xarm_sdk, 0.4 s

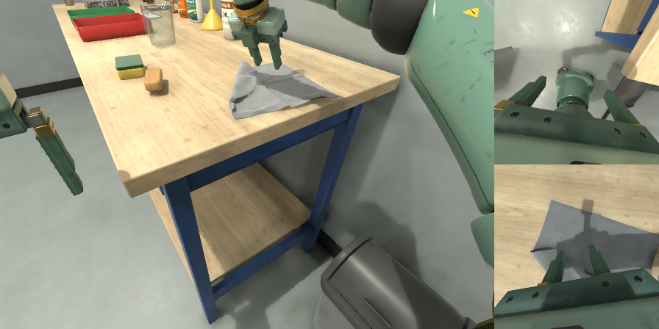R 727 -424 946, 15 -46 -88, -92 -38 4, 44. L 526 68 944, -13 0 -99, 0 -100 0, 110. Camera 259 -47 1134, 63 -42 -65, -56 -83 0
right.set_servo_cartesian([727.3, -423.6, 946.1, 177.3, -28.7, -66.5])
right.set_gripper_position(337)
left.set_servo_cartesian([525.8, 68.4, 943.6, 180.0, 7.3, 0.1])
left.set_gripper_position(850)

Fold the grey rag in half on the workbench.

right.set_servo_cartesian([733.3, -418.0, 923.4, 177.6, -30.0, -65.0])
left.set_servo_cartesian([525.5, 68.3, 943.8, 180.0, 7.3, 0.1])
